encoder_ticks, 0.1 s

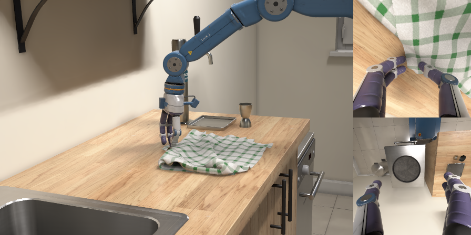R joints 165 1 84 -1 -79 -90, 532 -234 1334, 0 0 -100, 0 100 0, 126, tips 0 -75 146, 12 74 147, -12 74 147. L joints 101 20 45 -6 -48 -61, 684 433 928, 10 6 -99, -71 71 -3, 25, tips 0 21 145, 12 -21 147, -12 -21 146. Torso joints 838. Camera 76 1709 1340, 40 -88 -23, -91 -41 -4
3920,2063,3009,2034,1148,1021,126,0,-75,146,12,74,147,-12,74,147,3197,2276,2561,1980,1503,1351,25,0,21,145,12,-21,147,-12,-21,146,838

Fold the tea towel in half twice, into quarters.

3918,2061,3006,2035,1147,1021,126,0,-75,146,12,74,147,-12,74,147,3190,2275,2549,1985,1498,1349,29,0,25,146,12,-22,147,-12,-21,146,838
